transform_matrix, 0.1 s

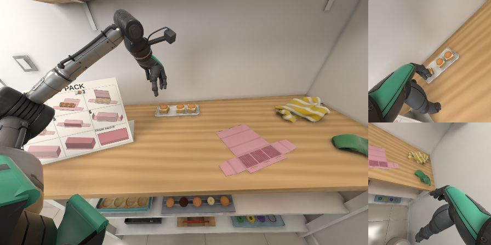R 302 -429 318, 0 0 -100, 100 0 0, 96, tips 15 -12 123, 21 106 124, 4 106 125, -13 107 122, -28 104 102. L 515 364 226, -8 -3 -100, -94 -32 9, 71, tips 15 -4 124, 23 -89 125, 6 -90 125, -10 -40 66, -22 -39 60. Base. Head 28 30. Camera 143 42 414, 69 41 -60, 46 -88 -7
right matrix: 0.000 1.000 -0.001 0.302 1.000 0.000 -0.001 -0.429 -0.001 -0.001 -1.000 0.318; gripper: 0.096; thumb: 0.015 -0.012 0.123; index: 0.021 0.106 0.124; middle: 0.004 0.106 0.125; ring: -0.013 0.107 0.122; little: -0.028 0.104 0.102
left matrix: 0.326 -0.942 -0.084 0.515 -0.945 -0.325 -0.030 0.364 0.001 0.089 -0.996 0.226; gripper: 0.071; thumb: 0.015 -0.004 0.124; index: 0.023 -0.089 0.125; middle: 0.006 -0.090 0.125; ring: -0.010 -0.040 0.066; little: -0.022 -0.039 0.060
base: 0.000 0.000 0.000
head: 0.488 0.525

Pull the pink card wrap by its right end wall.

left matrix: 0.310 -0.949 -0.057 0.555 -0.951 -0.309 -0.024 0.337 0.005 0.062 -0.998 0.201; index: 0.023 -0.089 0.126; ring: -0.010 -0.040 0.065; little: -0.021 -0.039 0.060
base: 0.000 0.000 -0.001
head: 0.486 0.524
